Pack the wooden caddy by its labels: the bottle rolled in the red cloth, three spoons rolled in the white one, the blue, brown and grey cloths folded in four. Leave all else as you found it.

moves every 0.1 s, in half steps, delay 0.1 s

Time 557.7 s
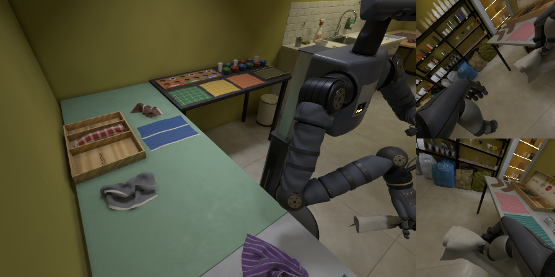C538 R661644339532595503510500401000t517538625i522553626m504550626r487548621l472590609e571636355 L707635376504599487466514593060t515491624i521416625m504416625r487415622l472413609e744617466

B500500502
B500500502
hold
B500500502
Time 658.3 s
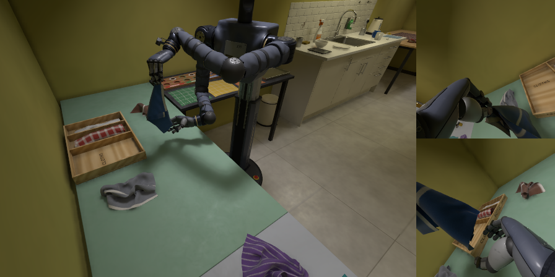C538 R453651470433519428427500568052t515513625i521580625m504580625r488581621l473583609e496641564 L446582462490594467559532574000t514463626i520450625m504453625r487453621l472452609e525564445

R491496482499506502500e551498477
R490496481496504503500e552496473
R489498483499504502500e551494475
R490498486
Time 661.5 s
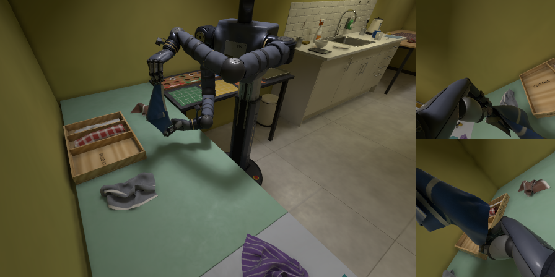C538 R448649463430518431430500571000t515540626i521551626m504549626r488550622l472551610e504640556 L446582462490594467559532574000t514463626i520450625m504453625r487453621l472452609e525564445

Rt501516494i499490496m500497498
Rt502523490i498485494m501495496
Rt502523490m501495497
hold
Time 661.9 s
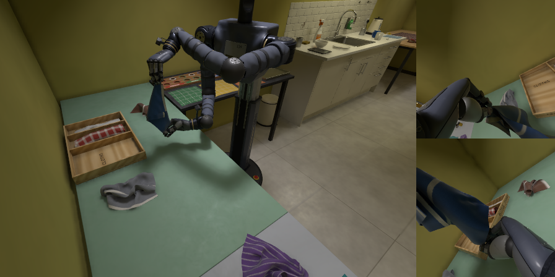C538 R448649463430518431430500571000t515542625i521551626m504548624r488547622l472549610e504640556 L446582462490594467559532574000t514463626i520450625m504453625r487453621l472452609e525564445

hold
hold
hold
hold
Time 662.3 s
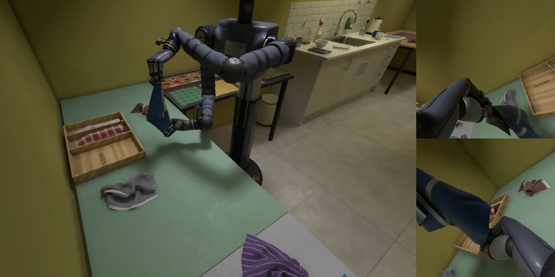C538 R448649463430518431430500571000t514541625i520551626m505548625r488547622l472549610e504640556 L446582462490594467559532574000t514463626i520450625m504453625r487453621l472452609e525564445

hold
hold
hold
hold
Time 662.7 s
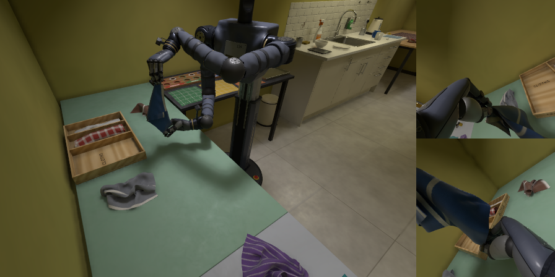C538 R448649463430518431430500571000t514541625i520551626m505548625r488547622l472549610e504640556 L446582462490594467559532574000t514463626i520450625m504453625r487453621l472452609e525564445

hold
hold
hold
hold
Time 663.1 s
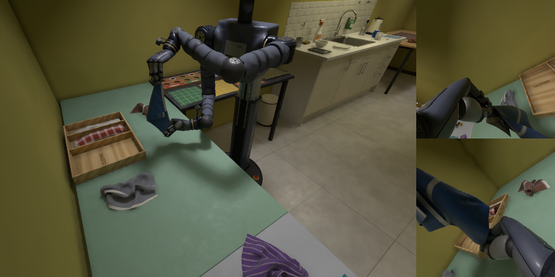C538 R448649463430518431430500571000t514541625i520551626m505548625r488547622l472549610e504640556 L446582462490594467559532574000t514463626i520450625m504453625r487453621l472452609e525564445

hold
hold
hold
hold
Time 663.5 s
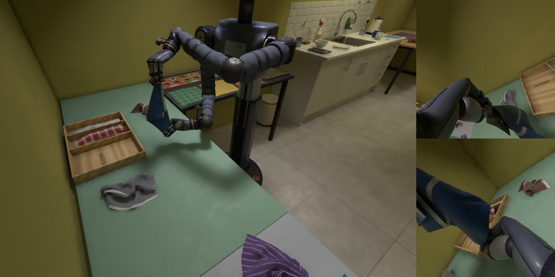C538 R448649463430518431430500571000t514541625i520551626m505548625r488547622l472549610e504640556 L446582462490594467559532574000t514463626i520450625m504453625r487453621l472452609e525564445

hold
hold
R495494504504496500500 L505500494503504504500e512494486
R490488511511492501500e475504523 L513500489505508507500e527496469
R487484516516488504500e456504536 L521502482510512512500e544500455
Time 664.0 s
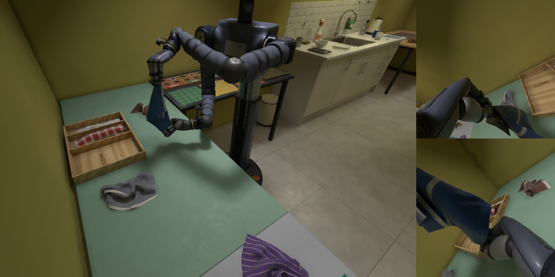C538 R447649464431519430428498570000t514541625i520551626m505548625r488547622l472549610e502640559 L446582461487594469560532573000t514463626i520450625m504453625r487453621l472452609e528563442

R486478518521484504500e460504542 L524506476513516514500e556512448
R484476518525482504500 L525508474513518514500
R484474518525482504500 L526508475510518514500
R485474519523484503500m500497499 L525508477505514507500
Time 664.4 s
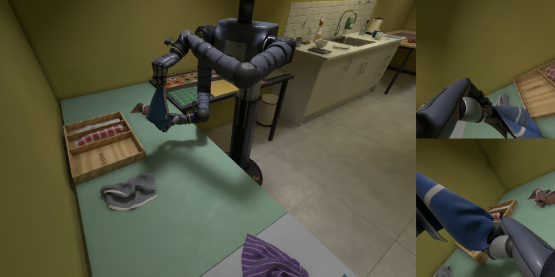C538 R444644468440530426421485559000t514543624i520551626m505546623r488547622l472549610e494641568 L451584457475594479565533569000t514463626i520450625m504453625r487453621l472452609e541568431

R486474518522484505500e459496535 L522512480502510501500
R484472517524484506500e451492533 L519516481499510497500
R482472518525484504500 L518518478497510496500
R483474516523482503500 L520520479497508496500e535522485
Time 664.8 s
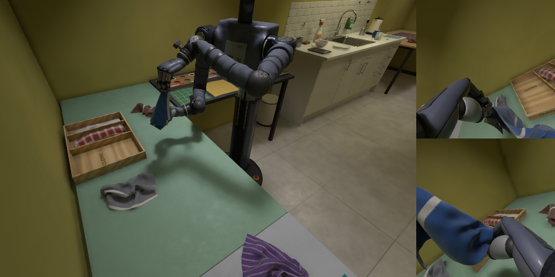C538 R441639472448542426415473545000t514543624i520551626m504547624r488547622l472549610e486639576 L456587452472594482571533563000t514463626i520450625m504453625r487453621l472452609e549571427

R485474515523482503500 L521522477499508497500
R487470516525484504500 L520524479499510497500
R486470513524484506500 L519524481497510496500
R487472511522482505500 L517526484497508496500
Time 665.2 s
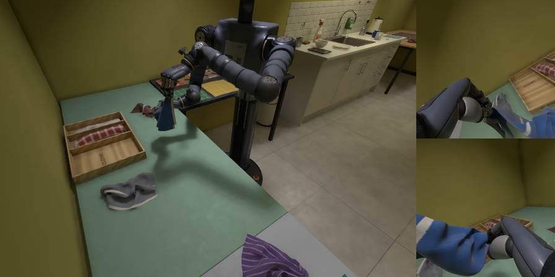C538 R438632476457556429411463525000t514543624i520551626m504547624r488547622l472549610e478637581 L461593447473595483576532556000t514463626i520451625m504453625r487453621l472452609e557575424

R487470511523482503500 L516526483499508497500
R488470510525484504500 L515526485499510497500
R492470507525484504500 L513526489499510497500
R495470504525482504500 L512526490499508497500
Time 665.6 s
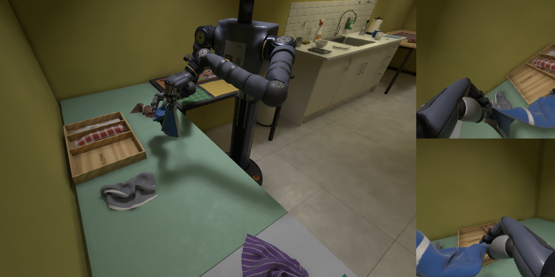C538 R436627478464566434410458508000t514544624i520551626m504547624r488547622l472549610e469634583 L463598444474595483580531551000t513461625i520453624m504453625r487453621l472452609e564578422

R494470503525482504500e450478496 L510526494499508497500
R494470503523484503500e448476491 L507526495497508496500
R494468503523484503500 L506526497497508496500
R495468502525482504500 L507526495499510497500t502498500i501497501m500497501r500496500l500496500
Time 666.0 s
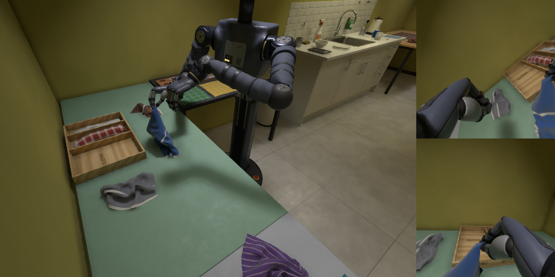C538 R435621479470576443411456488000t514544624i520551626m504547624r488547622l472549610e458629582 L465603443475596484584530546000t513459624i520453624m504454625r487453621l472452609e568580422

R496468500525482504500 L507526495499510497500
R497468501523484503500 L507528495499508497500t502495499i500499500m500498500
R497468501523484503500 L506528497499508497500t502491497i499504498m501501499
R496466500525482504500 L505528498499508497500t502488495i499506497m501502498e514502498
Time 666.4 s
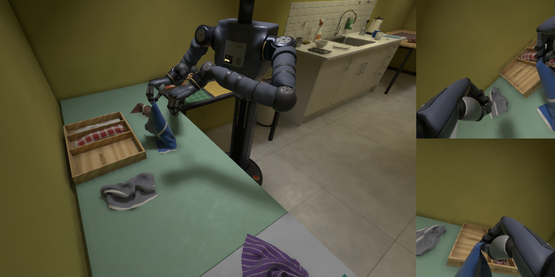C538 R434613479474586456416458466000t514544624i520551626m504547624r488547622l472549610e449624577 L467610442476596485588528539000t514458625i521449626m504451625r487449621l472448609e572582421

R496466498525482504500 L505530498499508497500t503485494i499508497m501503498
R498466499523484503500 L505530498499508497500t503481492i499511496m500504497
R498468499523484503500e455460470 L505530498499508497500t504479491i499513495m500505497
R498470499523484503500e456458472 L504526500499508497500t503482492i499512495
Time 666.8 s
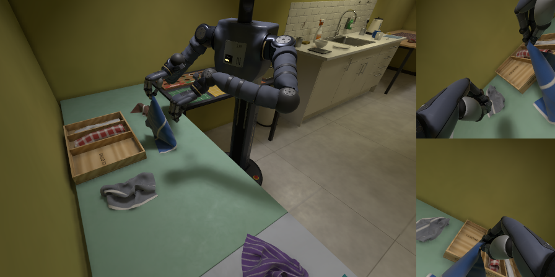C538 R434607480477592467422462450000t514544624i520551626m504547624r488547622l472549610e440616571 L468616441478596485590526534000t514455624i521449626m504450625r487449621l472448609e574583421

R498474499519486503500e471468474 L502524501499506497500t503484493i499511495m500504498
R499478497512490502500e484480478 L502518501501506498500t503485494i498510496
R500486500509494500500e490486484 L502512501t503484493i498510496
R501492498 L503506499m501504498
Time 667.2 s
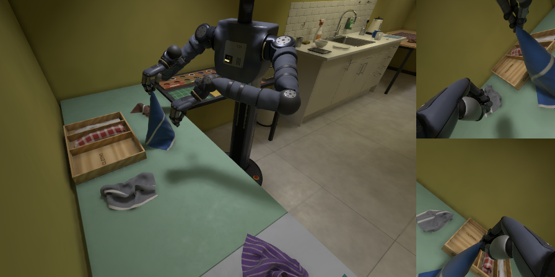C538 R433602480477595477428468439000t514544624i520551626m504547624r488547622l472549610e435611566 L468621442478597487592525529000t514455623i522449626m503450625r487449621l472448609e576585421

R500498500 L500502500498500499500t503486494
R500500500502500501500 Lt503485494
hold
Lt503484493
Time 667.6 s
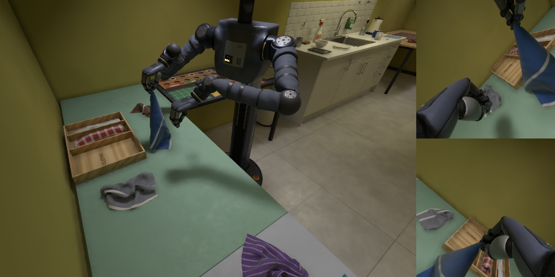C538 R433602480477595479428469438000t514544624i520551626m504547624r488547622l472549610e435610565 L468622441479597486593524529000t514455623i521449626m504450625r487449621l472448609e575585422

Lt503485494
hold
hold
hold
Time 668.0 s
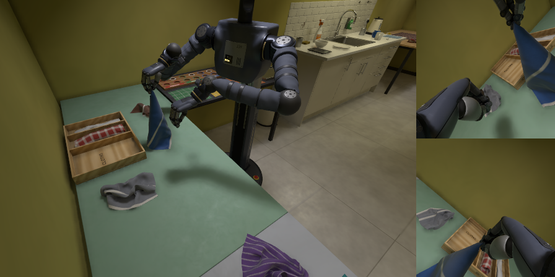C538 R434602480477595479428469438000t514544624i520551626m504547624r488547622l472549610e435610565 L469622441479597486593525529000t514455623i521449626m504450625r487449621l472448609e575585421

hold
hold
hold
hold
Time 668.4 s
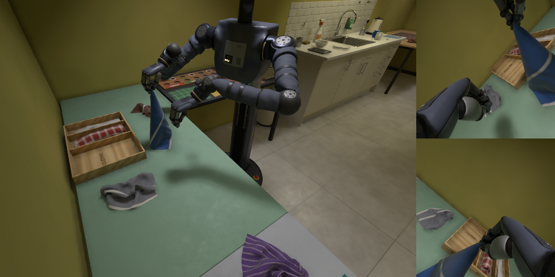C538 R434602480477595479428469438000t514544624i520551626m504547624r488547622l472549610e435610565 L468622441479597486593525529000t514455623i521449626m504450625r487449621l472448609e575585421

hold
hold
R503496499500494500500 L504502497504500502500t503489495i499507497m500501499r500497501l500497501
R504490497500488500500 L505506496509500505500t502506499i500489501m500488501r499486502l498488502
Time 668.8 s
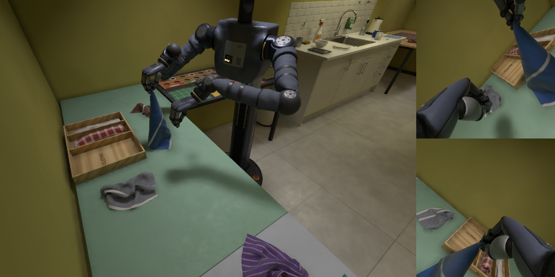C538 R434601479478595479429469436000t513544624i520551626m504547624r488547622l472549610e435610566 L469622441478597487592525529000t514455623i521449626m504450625r487449621l472447609e576585421

R504482497502482501500 L507508495513498505500t501524501i500479501m500475502r500476501l499475501
R505478498504478502500 L508510493517498507500t502528502i501476500m500473502r500474500
R505476498504476502500 L509512491519498507500t500525501i500482499m500485499r501484499l501486499
R506476497502476501500 L509512491519496507500i500489499m500492499r501493499l502491499
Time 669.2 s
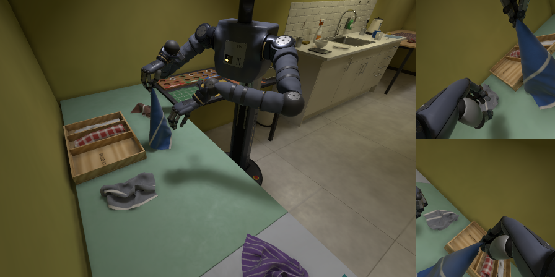C538 R435598479480595477439470427000t513544624i520551626m504547625r488547622l472549610e433607567 L470624440475597496591525533037t515478625i522427626m504425627r487423623l471424610e581587422

R504478497502476501500 L508512493517496507500m500496499
R504480497504476500500 L507512495517498507500
R504480497503476499500 L507514495519498507500r500499500
R504482497502474501500 L507514495519496507500
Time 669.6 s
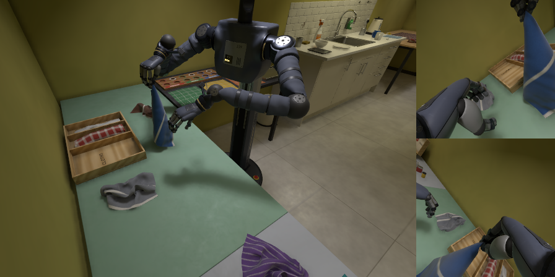C538 R436593478483596476453471416000t514544624i520551626m504547625r488547622l472549610e430604568 L471626439469595509589525538052t515486624i521420626m504420625r488420622l473417610e587590422

R505484498504474502500 L506512497517496507500
R506484497502476501500 L506512497517498507500
R505484496501476503500 L504512497516498508500
R504486497501476503500 L503512499516498508500e514504503
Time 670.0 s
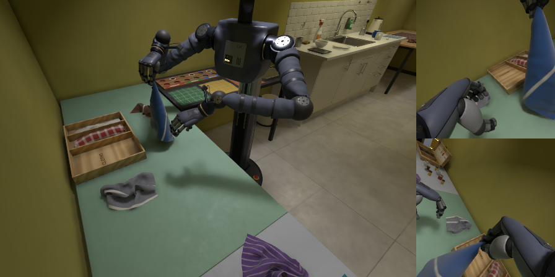C538 R437589477487596475471472409000t513544624i520551626m504547625r488547622l472549610e429601570 L473629439464591521587524543052t515487624i521420626m504419625r488419622l473417610e591592424

R504486497501476503500 L504512500515498506500
R505486498501476503500 L505514498515498506500
R506486497499476502500 L504514500515498506500
R505488496499476502500 L503512499515498506500
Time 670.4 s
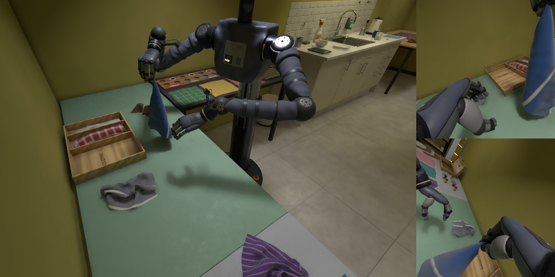C538 R438586477490596473491472404000t513544624i520551626m504548625r488547622l472549610e427599570 L473632439459585532585523548052t515487624i521420626m504419625r488419622l473417610e594593424

R505488496499476502500 L503514499515498506500
R504488497501476503500 L503514499513498505500
R504488497501474503500 L504514500513498505500
R504488497501474503500 L504514500515496506500
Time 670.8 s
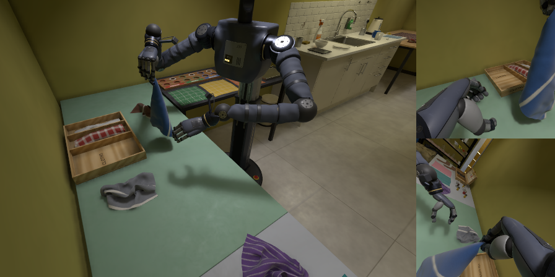C538 R439584476493596472508473404000t513544624i520551626m504548625r488547622l472549610e426597570 L473634439455580539583521551052t515487624i521420626m504419625r488419622l473417610e595595425

R506490497499476502500 L502512501515496506500
R506492497499476502500 L502510501514498507500
R504492497501476503500 L503512499514498507500
R504492497501476503500 L503512499515498506500
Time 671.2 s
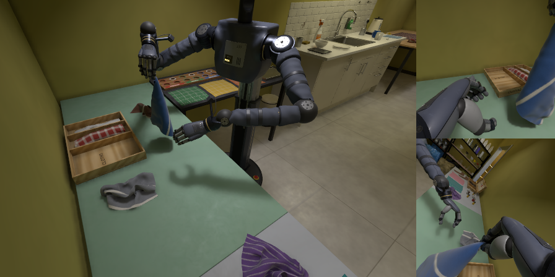C538 R440581475497596471528473408000t513544624i520551626m504548625r488547622l472549610e426596568 L474637440450572548581519556052t515487624i521420626m504419625r488419622l473417610e597596426

R505496496501476503500 L503512499515498506500
R504496497501476503500 L501510498515498506500
R503496499499476502500 L500510500515498506500
R503498499499476502500 L500508500514498507500
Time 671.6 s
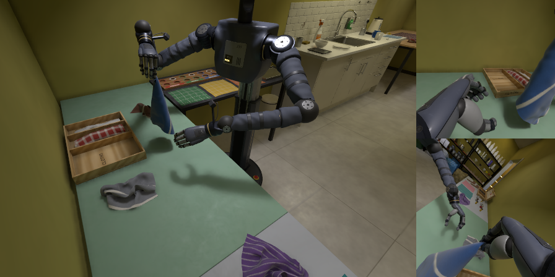C538 R441580474500596471543474414000t513544624i520551626m504548625r488547622l472549610e425595565 L474639440447565554579516559052t515487624i521420626m504419625r488419622l473417610e597594425

R502498496499476502500 L499508506514500507500e478454477
R502498496500476500500 L500508500515498506500e464434470
R501500498502476501500 L500510496515496506500e463438476
R503500499499474502500 L501510498515498506500e467456485
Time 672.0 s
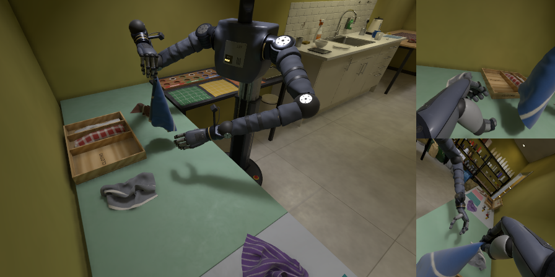C538 R442580474504596471559474423000t513544624i520551626m504548625r488547622l472549610e425594561 L474641440443555560578513562052t515487624i521420626m504419625r488419622l473417610e591583420

R503498499499474502500 L500508500515498506500e479480493
R503498499499476502500 L498508504515498506500e485498499
R504498497499476502500 L498508504515498506500e488502501
R504498497502476501500 L498508504513498505500e490504502
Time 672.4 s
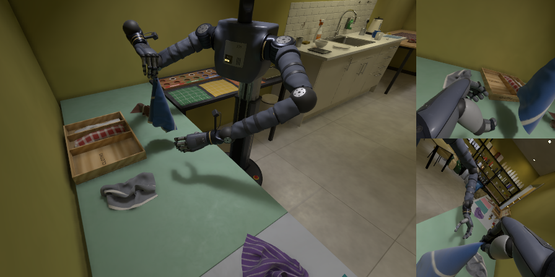C538 R443580474509595471573474437000t513544624i520551626m504548625r488547622l472549610e425593556 L473642441439545565576509564052t515487624i521420626m504419625r488419622l473417610e586581419

R501498498502476501500 L498508504515498506500e492506503
R501498498499476502500 L499508506515498506500e489508503
R501500498499476502500 L497506505515498506500
R503500499500476500500 L497506505515498506500
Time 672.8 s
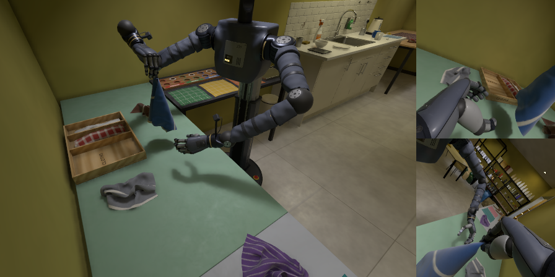C538 R443580473513596474585475453000t513544624i520551626m504548625r488547622l472549610e426591551 L473644442436533569575505566052t515487624i521420626m504419625r488419622l473417610e584583420

R503500499500478500500e497486485 L498508504513498505500
R501500498499480502500e491478495 L498506504512498504500
R500498500499486502500 L498502504510498503500
R500498500500492500500 L498500504505498503500
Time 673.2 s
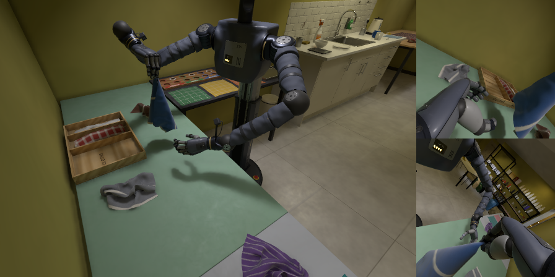C538 R444580473516596476591476466000t513544624i520551626m504548625r488547622l472549610e425588549 L472645442434526571574501568052t515487624i521420626m504419625r488419622l473417610e582585421

R502500501500496500500
R500500500
R500500500
hold
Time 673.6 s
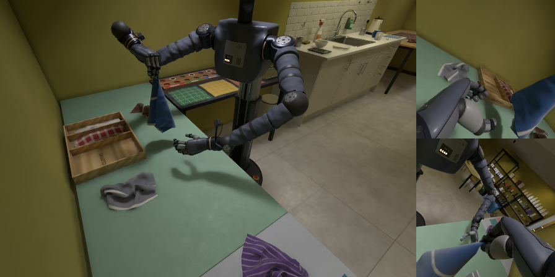C538 R444580473517596476592476468000t513544624i520551626m504548625r488547622l472549610e425587548 L472644443434524571573501568052t515487624i521420626m504419625r488419622l473417610e582586421

hold
hold
hold
hold
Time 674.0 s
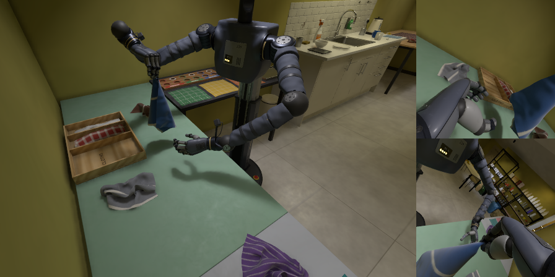C538 R444580473517596476592476468000t513544624i520551626m504548625r488547622l472549610e425587548 L472644443434524571573501568052t515487624i521420626m504419625r488419622l473417610e582586421

hold
hold
hold
hold
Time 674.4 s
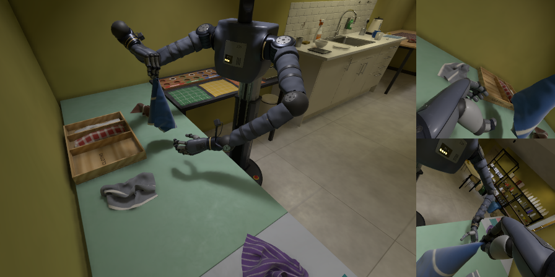C538 R444580473517596476592476468000t513544624i520551626m504548625r488547622l472549610e425587548 L472644443434524571573501568052t515487624i521420626m504419625r488419622l473417610e582586421

hold
hold
hold
hold
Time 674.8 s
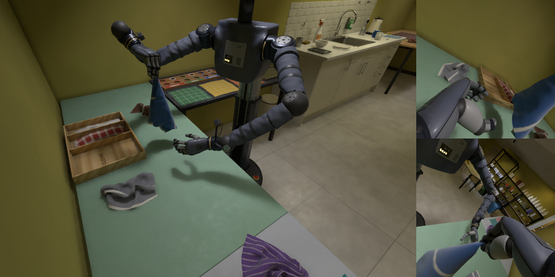C538 R444580473517596476592476468000t513544624i520551626m504548625r488547622l472549610e425587548 L472644443434524571573501568052t515487624i521420626m504419625r488419622l473417610e582586421

hold
hold
hold
hold
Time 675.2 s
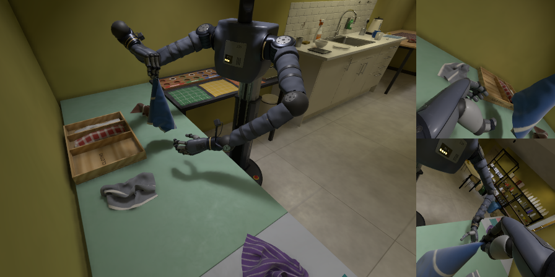C538 R444580473517596476592476468000t513544624i520551626m504548625r488547622l472549610e425587548 L472644443434524571573501568052t515487624i521420626m504419625r488419622l473417610e582586421

hold
hold
hold
hold
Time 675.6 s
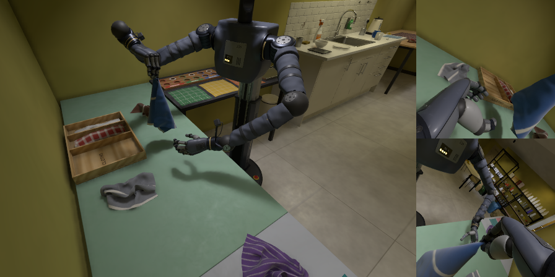C538 R444580473517596476592476468000t513544624i520551626m504548625r488547622l472549610e425587548 L472644443434524571573501568052t515487624i521420626m504419625r488419622l473417610e582586421

hold
hold
hold
hold
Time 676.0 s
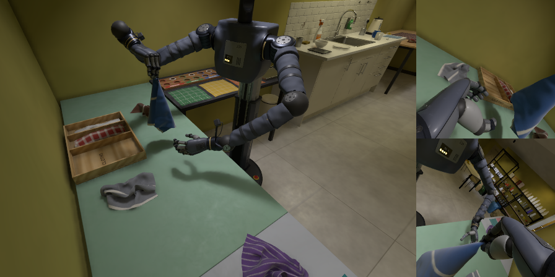C538 R444580473517596476592476468000t513544624i520551626m504548625r488547622l472549610e425587548 L472644443434524571573501568052t515487624i521420626m504419625r488419622l473417610e582586421

hold
hold
hold
hold
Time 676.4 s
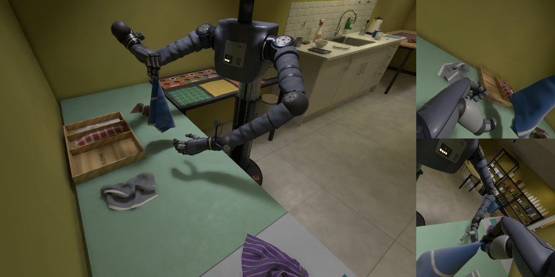C538 R444580473517596476592476468000t513544624i520551626m504548625r488547622l472549610e425587548 L472644443434524571573501568052t515487624i521420626m504419625r488419622l473417610e582586421

hold
hold
hold
hold
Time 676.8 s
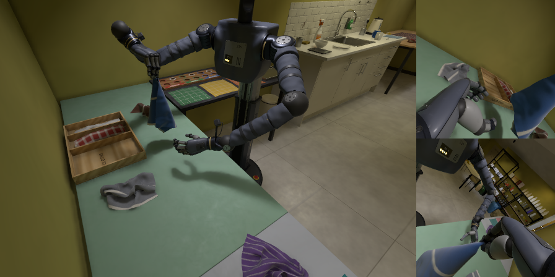C538 R444580473517596476592476468000t513544624i520551626m504548625r488547622l472549610e425587548 L472644443434524571573501568052t515487624i521420626m504419625r488419622l473417610e582586421

hold
hold
hold
hold
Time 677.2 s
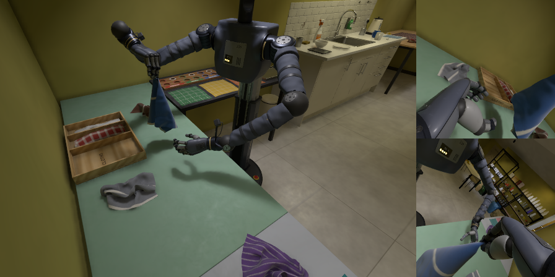C538 R444580473517596476592476468000t513544624i520551626m504548625r488547622l472549610e425587548 L472644443434524571573501568052t515487624i521420626m504419625r488419622l473417610e582586421

hold
hold
hold
hold
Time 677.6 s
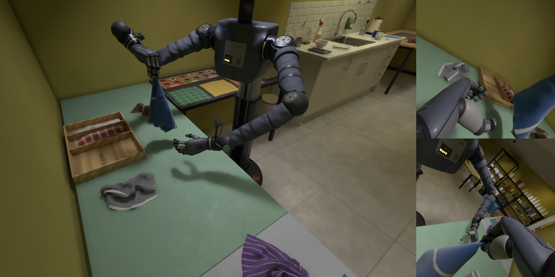C538 R444580473517596476592476468000t513544624i520551626m504548625r488547622l472549610e425587548 L472644443434524571573501568052t515487624i521420626m504419625r488419622l473417610e582586421

hold
hold
hold
hold
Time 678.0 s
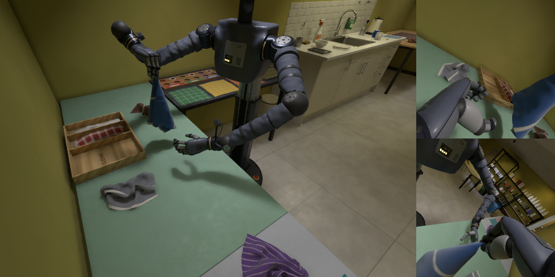C538 R444580473517596476592476468000t513544624i520551626m504548625r488547622l472549610e425587548 L472644443434524571573501568052t515487624i521420626m504419625r488419622l473417610e582586421

hold
hold
hold
hold
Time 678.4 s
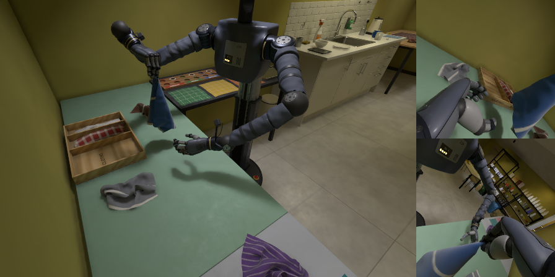C538 R444580473517596476592476468000t513544624i520551626m504548625r488547622l472549610e425587548 L472644443434524571573501568052t515487624i521420626m504419625r488419622l473417610e582586421

hold
hold
hold
hold
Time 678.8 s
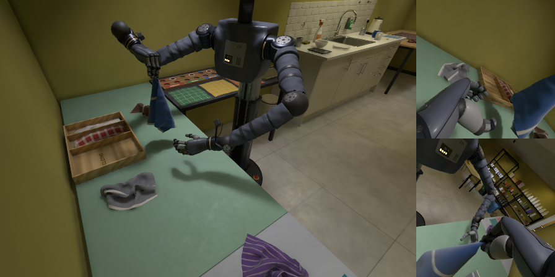C538 R444580473517596476592476468000t513544624i520551626m504548625r488547622l472549610e425587548 L472644443434524571573501568052t515487624i521420626m504419625r488419622l473417610e582586421

hold
hold
hold
hold
